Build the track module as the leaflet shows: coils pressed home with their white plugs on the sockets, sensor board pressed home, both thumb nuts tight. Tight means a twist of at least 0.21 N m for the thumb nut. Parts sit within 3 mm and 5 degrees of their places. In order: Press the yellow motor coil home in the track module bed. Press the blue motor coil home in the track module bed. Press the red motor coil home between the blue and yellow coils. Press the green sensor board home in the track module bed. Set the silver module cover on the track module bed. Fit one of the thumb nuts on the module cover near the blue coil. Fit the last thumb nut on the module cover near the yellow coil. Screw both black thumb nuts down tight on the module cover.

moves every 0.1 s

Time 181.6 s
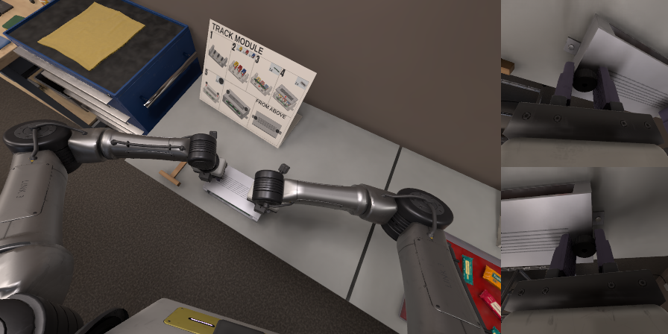C569 R511662282500600500586500449029e590612265 L468662306500600499593500464029e389596298 E514569

R500500500500559500510 L500500502501559500510
R500500500500555500509 L500500502501555499509
R500500500500547500500 L500500502500547500500
R500500500500528500500 L500500501500528500500
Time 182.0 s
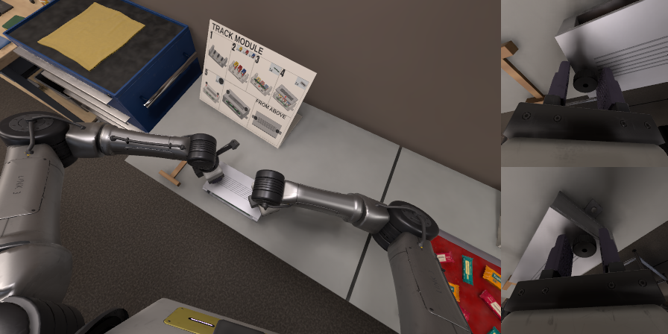C569 R511662282500600500528500404038e589620259 L468663307500600500544500410039e390591300 E514569

L501500500500510500500
R499500500500501500500
hold
R500500500
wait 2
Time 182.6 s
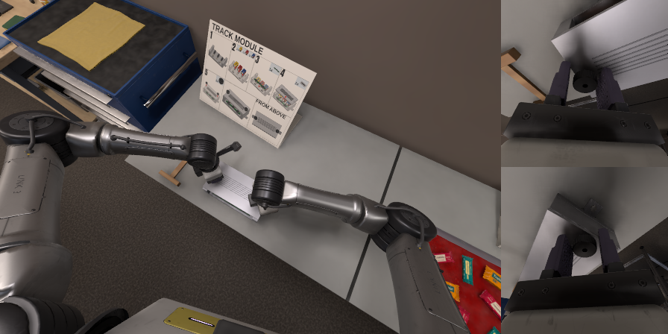C569 R510662282500600500525500403038e588622258 L468663307500600500541500409038e391591300 E514569

R500500500500480500500 L500500500500480500500
R499500500500460501500 L500500500500460500500
R500500500500449500500e505477514 L500500500500448500500
R500500500500444500500 L500500500500443500500
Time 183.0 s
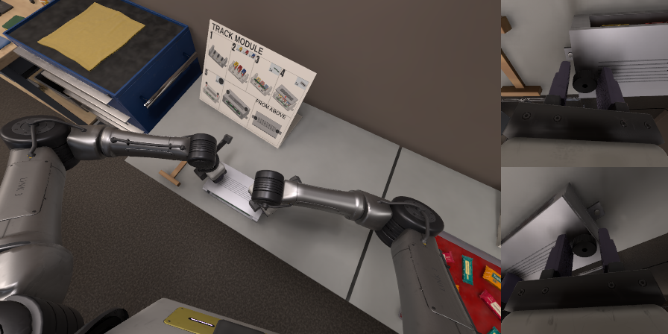C569 R510662282500600500568500427038e590616262 L468663306500600500579500439038e390594299 E514569

R500500500500441500500 L500500501501441500500
R500500500500441500500 L500500501501441500500
R500499499500441500500 L499500500500441500500e498509495
R500499500500441500500 L499500500500440500500
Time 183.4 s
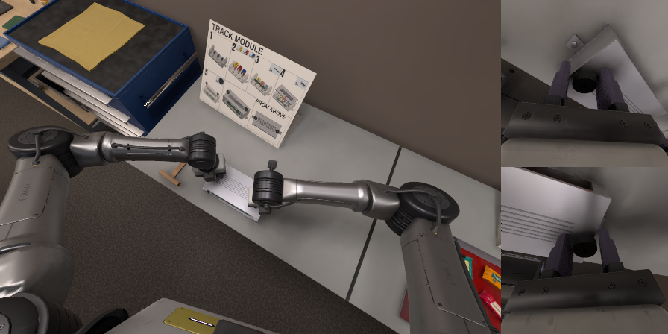C569 R510662281500600500600500506038e590606268 L468663307500600500597500523038e389599296 E514569

R500500500500441500500 L500500500500440500500
R500500500500441500500e498477512 L500501499500441500500
R501500500499441500500 L500501499500441500500
R501500500499441500500 L500500500500441500500
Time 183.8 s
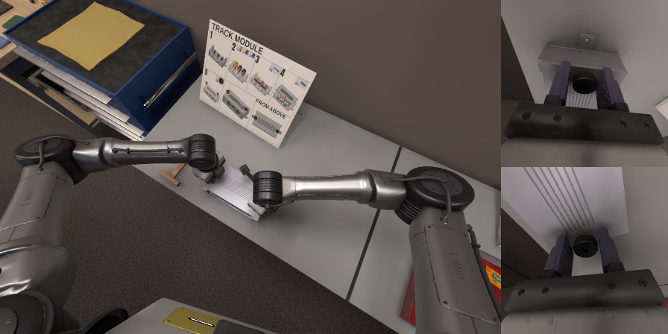C569 R510662281500600500559500581038e589597273 L468662307500600500544500590038e388604293 E514569

R500500500500441500500 L500500500500441500500
R500500500500441500500 L500500500500440500500e500510494
R500500500500441500500 L500500500500440500500
R500499501500441500500e494477509 L500500501500441500500
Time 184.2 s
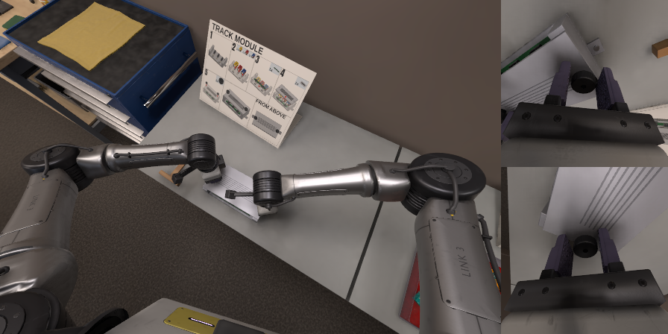C569 R510662281500600500475500597038e587589276 L468662307500600500457500590038e388609290 E514569

R500499500500441500500 L500501499500441500500
R500500500499441500500 L500500499500440500500
R500500500499441500500 L501500500500441500500
R500500500500441500500 L500500500500441500500
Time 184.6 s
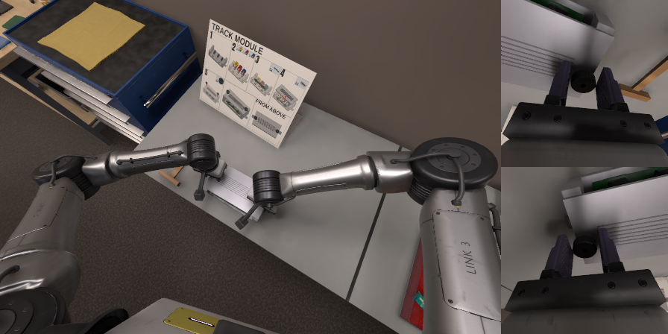C569 R510662282500600500409500542038e584580279 L468662307500600500403500524038e389616286 E514569

R500500500500441500500 L500500500500441500500e503513491
R500500500500442500484 L500500500500441500500
R500499500500446500500e489480506 L500500501500440500500
R500500500500453500500 L500501500500441500483
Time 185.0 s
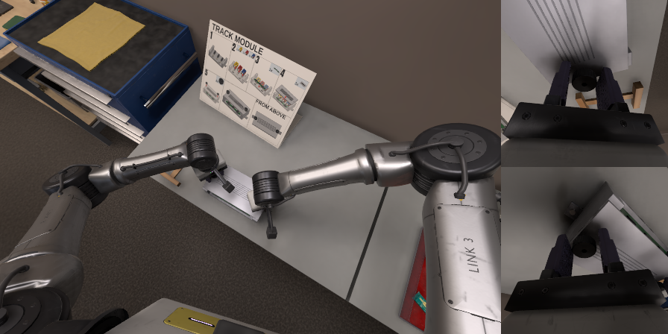C569 R510662281500600500409500460038e580573282 L468662307500600500420500440038e390622282 E514569

R500500500500472500500 L500500499500445500500
R500500500500490500500 L500500499500453500500
L501500500500472500500e503506495
hold
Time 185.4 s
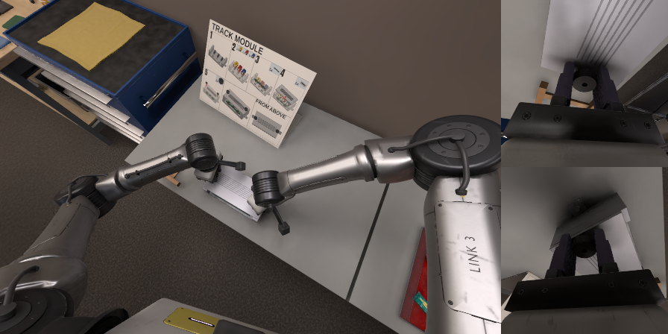C569 R510662282500600500422500437029e579570282 L468662307500600500474500404029e392628277 E514569

hold
R500500500500501500490
L500501500500501500490
R500500500500500500500
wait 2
R500500500500519500500 L500501500501519500500
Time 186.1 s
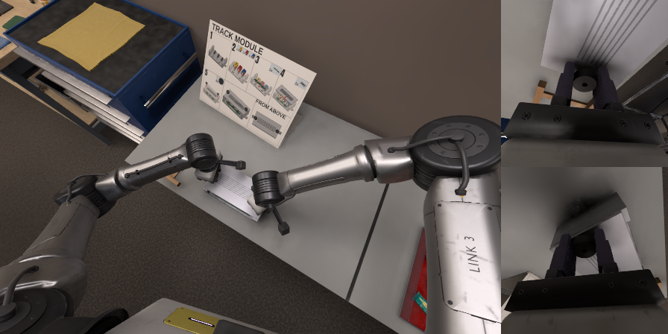C569 R510662282500600500422500438029e579571282 L468663306500600499475499403028e392628278 E514569

R500500500500539500500 L500501501501540500500
R500500500500550500500 L500501501501552500500
R499500500500555500500 L500501501501556500500
R499500500500557501500 L500501500501558499500
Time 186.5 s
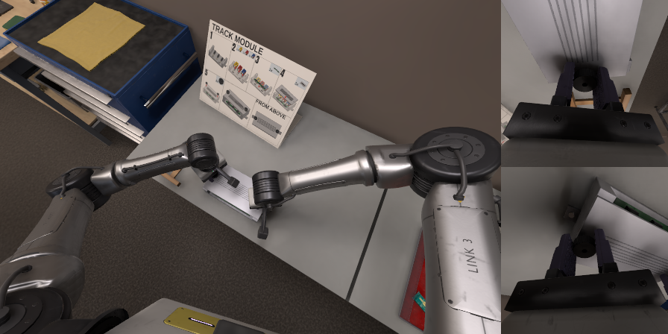C569 R510662282500600500400500502029e582577281 L468663307500600499418499442028e390622282 E514569

R499500500500557501500e508516494 L500501500501558499500e494482512
R499500500500557501500 L500501500501558499500
R499500500500558501500 L500501500500558500500
R499500500500558501500 L499501500500558500500
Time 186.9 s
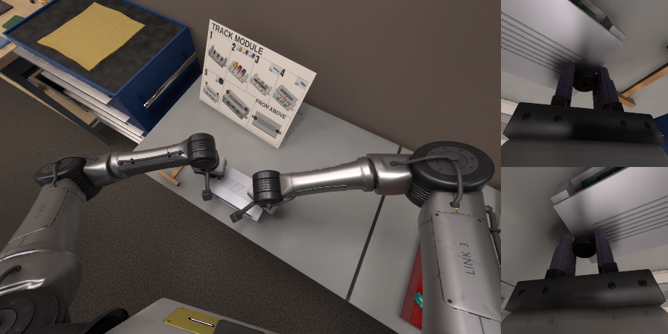C569 R510662282500600500436500577029e586584278 L468662307500600500403500524028e389615287 E514569

R500500500500557500500 L499501500500558500500
R500500500500557500500e506516493 L499501500500558500500
R500500500500558500500 L499501501500558500500
R500500500500558500500 L499501501500558500500
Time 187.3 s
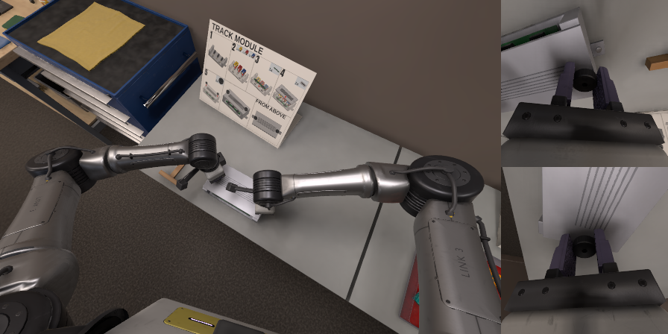C569 R510662282500600500516500599029e588592275 L468662307500600500456500590028e389610290 E514569

R500500500500557500500 L499501501500558499500e499485508
R500500500500557500500 L499501501500557500500
R500500500500558500500 L499501501500558500500
R500500500500557500500 L499501501500558500500
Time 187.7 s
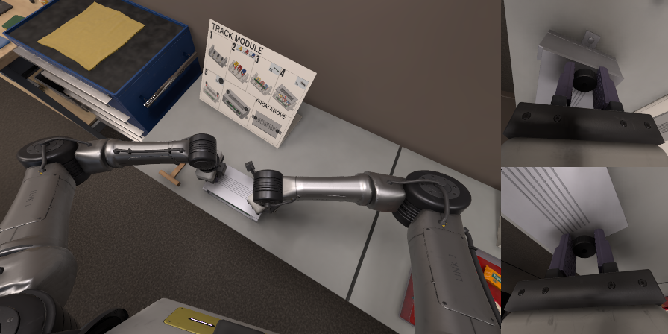C569 R510662282500600500585500552029e590601270 L468662306500600500540500592028e389604294 E514569

R500500500500557500500e501518490 L499501502500558500500
R500500500500557500500 L499501502500558500500
R500500500500557500500 L499501502500558500500
R500500500500553500500 L499501502500557500500
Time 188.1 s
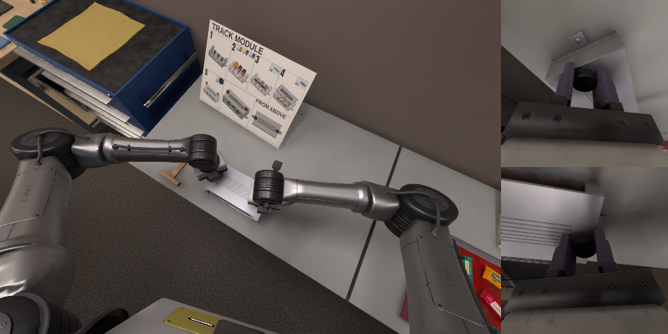C569 R510662282500600500596500471029e590610265 L468663306500600500596500529028e389599296 E514569

R500500500500546500500 L499501502500557500500
R500500500500528500500 L500501502500553500500e503487507
R500500500500511500500 L500501502500546500500
L500501502500528500500
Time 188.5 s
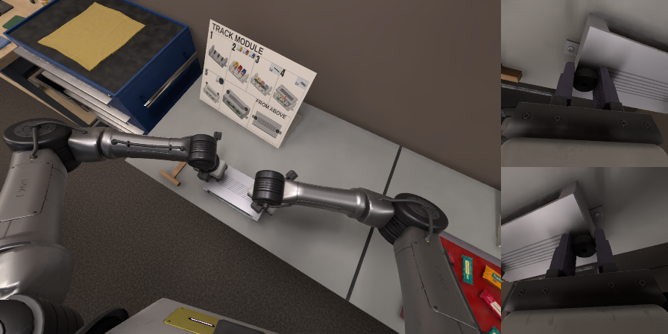C569 R510662282500600500575500433029e590615262 L468663306500600500589500455028e390594299 E514569

L500501502500511500500
hold
hold
R500500501500511500500
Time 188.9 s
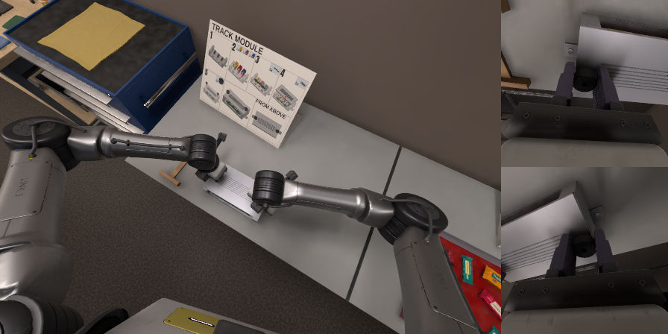C569 R510662282500600500574500433029e590615262 L468663306500600500585500447028e390594299 E514569

R500500501500522500500
R500500500500526499500
R500500500500524500500e498507496
R500500500500516500500
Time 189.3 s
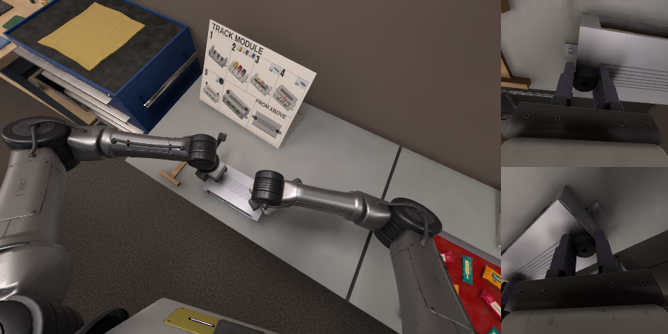C569 R510662282500600500550500413028e589618260 L468663306500600500585500447028e390594299 E514569

hold
hold
L500500500500500500500
hold
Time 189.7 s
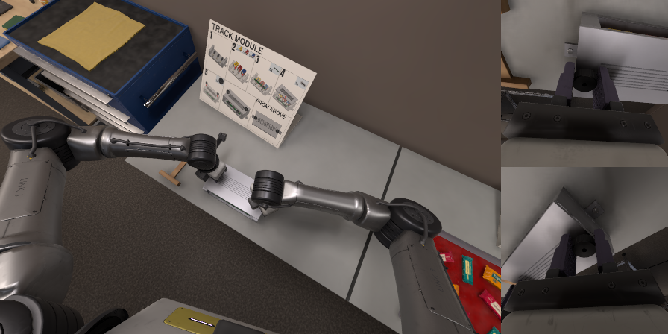C569 R510662282500600500545500411028e589619260 L468663306500600500584500446028e390594299 E514569

hold
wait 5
R501500501500501500516 L500500500500500500516
hold
hold
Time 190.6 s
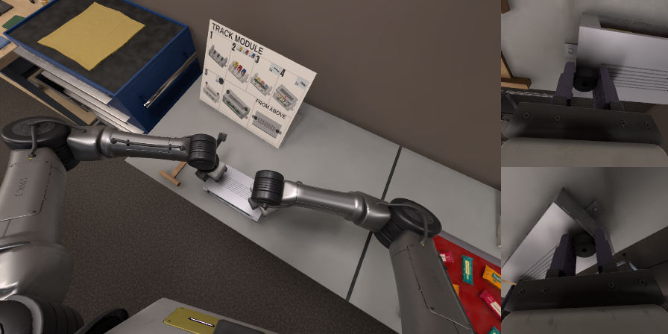C569 R510662282500600500545500411030e589619260 L468663306500600500584500446029e390594299 E514569

hold
R500500500
hold
hold
R500495500 L500496501
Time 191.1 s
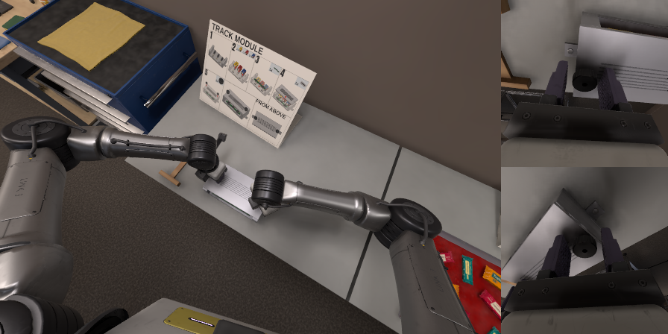C569 R510662282500600500544500410044e589619260 L468663306500600500584500446044e390594299 E514569

R500489500 L500490501
R502478500501500500500 L498478502502500500500
R506465499503500500500 L494465503504500500500
R516459497507500501500 L483459507507500500500
